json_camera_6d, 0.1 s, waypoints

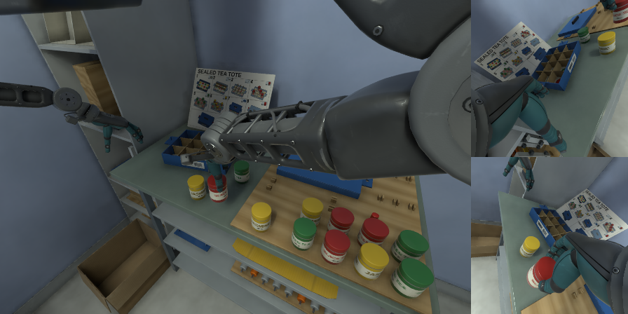R -51 64 602, 5 81 58, -26 -55 79, 48, tips 15 15 125, 24 77 126, 6 77 125, -10 42 56. L -418 -46 807, 4 81 59, -86 33 -38, 96, tips 15 12 123, 21 -106 124, 4 -106 125, -13 -107 122. Base. Camera 532, -5 -81 -59
{"right": {"position": [-0.051, 0.064, 0.602], "rotation": [-0.964, 0.190, -0.187, -0.263, -0.555, 0.789], "gripper": 0.048, "thumb": [0.015, 0.015, 0.125], "index": [0.024, 0.077, 0.126], "middle": [0.006, 0.077, 0.125], "ring": [-0.010, 0.042, 0.056]}, "left": {"position": [-0.418, -0.046, 0.807], "rotation": [0.503, 0.491, -0.711, -0.863, 0.328, -0.385], "gripper": 0.096, "thumb": [0.015, 0.012, 0.123], "index": [0.021, -0.106, 0.124], "middle": [0.004, -0.106, 0.125], "ring": [-0.013, -0.107, 0.122]}, "base": [0.000, 0.000, 0.000]}

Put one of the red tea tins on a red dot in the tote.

{"right": {"position": [-0.058, 0.032, 0.604], "rotation": [-0.964, 0.190, -0.187, -0.263, -0.554, 0.790], "gripper": 0.033, "thumb": [0.016, 0.031, 0.123], "index": [0.023, 0.070, 0.125], "middle": [0.006, 0.070, 0.124], "ring": [-0.010, 0.042, 0.056]}, "left": {"position": [-0.418, -0.046, 0.807], "rotation": [0.504, 0.491, -0.711, -0.863, 0.328, -0.385], "gripper": 0.096, "thumb": [0.015, 0.012, 0.123], "index": [0.021, -0.106, 0.124], "middle": [0.004, -0.106, 0.125], "ring": [-0.013, -0.107, 0.122]}, "base": [0.000, 0.000, 0.000]}
